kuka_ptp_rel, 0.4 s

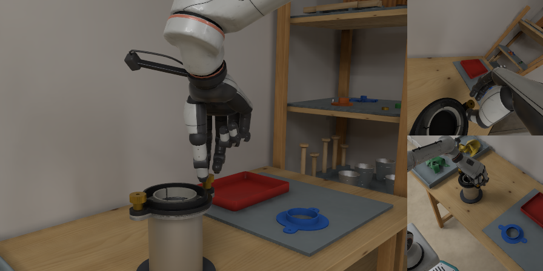R joints -22 7 107 -64 75 78, 600 71 201, 3 -2 -100, 54 -84 3, 33, tips 21 39 177, 34 94 178, 9 94 177, -14 57 94, -30 56 84. Torso joints 505. Base. Camera 27 574 404, 74 -64 -18, -65 -76 0

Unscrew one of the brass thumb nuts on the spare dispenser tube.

PTP_REL {A1 0.98, A2 16.89, A3 -22.22, A4 -5.54, A5 37.84, A6 11.24}
GRIP(33.3)
